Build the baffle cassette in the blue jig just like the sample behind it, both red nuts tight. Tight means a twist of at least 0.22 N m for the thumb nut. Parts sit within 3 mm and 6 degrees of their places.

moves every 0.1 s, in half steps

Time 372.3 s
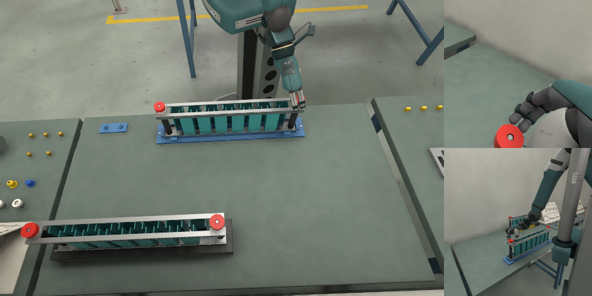C560 R552656378533594499497500400044t514518624i524577626m506576625e518527442

Rm500499500
Ri500499500
hold
R500496500
R500480500
R500460500
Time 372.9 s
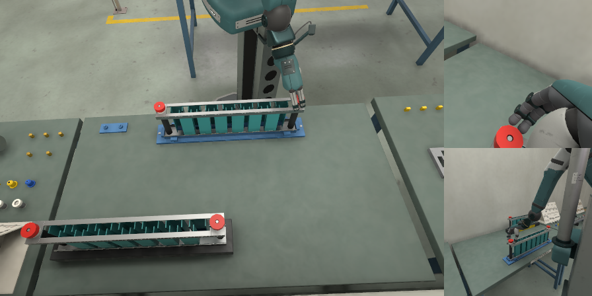C560 R552654378533594499497500400042t514518624i524576625m506576625e518527443

R499438502
R499424502
R499418502
R500422500
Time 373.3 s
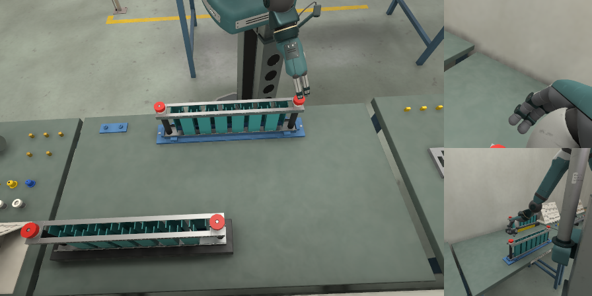C560 R552640378533594499497500400042t514518624i524576625m506576625e513519455

R502436501
R502452501
R500474500
hold
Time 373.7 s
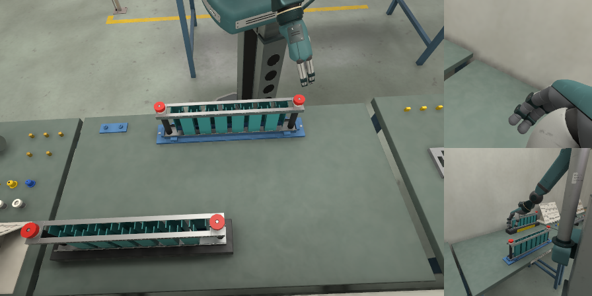C560 R552630378533594499497500400042t514518624i524576625m506575625e510516463

hold
hold
hold
hold
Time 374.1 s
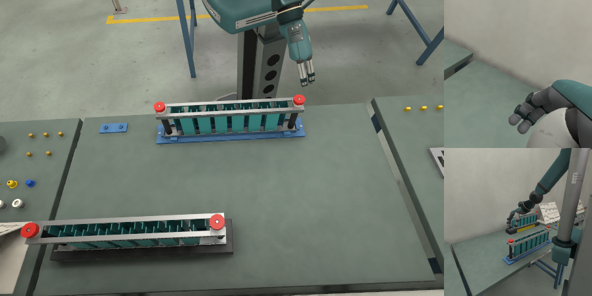C560 R552630378533594499497500400042t514518624i524576625m506575625e510516462

hold
hold
hold
hold
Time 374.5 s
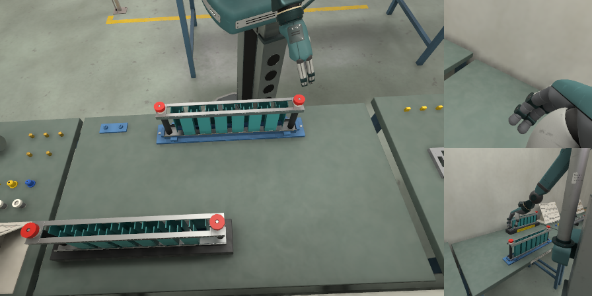C560 R552630378533594499497500400042t514518624i524576625m506575625e510516462

hold
hold
hold
hold
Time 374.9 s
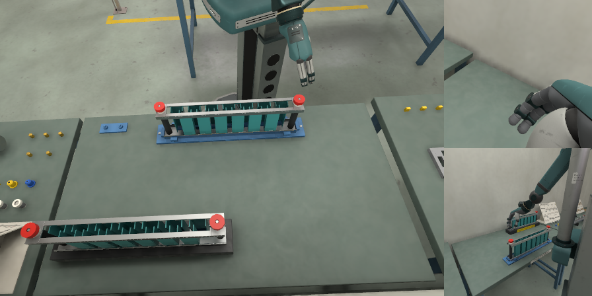C560 R552630378533594499497500400042t514518624i524576625m506576625e510516462

done
